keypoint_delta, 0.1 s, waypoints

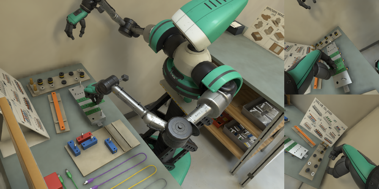R -230 678 1099, 0 100 -1, -81 -1 -59, 30, tips 15 24 124, 24 69 125, 6 69 125, -10 40 66, -21 39 59. L -84 844 815, 0 100 0, 67 0 -74, 4, tips 15 -35 125, 23 -50 125, 7 -59 127, -10 -41 59, -22 -40 54. Base. Camera 1801, 11 68 72, 99 -16 0

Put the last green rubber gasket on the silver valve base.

R500500499505500504497500499t500500500i500500499m500500500r500500500l500500500 L420496589496501504501500497t501493499i500500500m500507497r500501500l500500501 B500500500
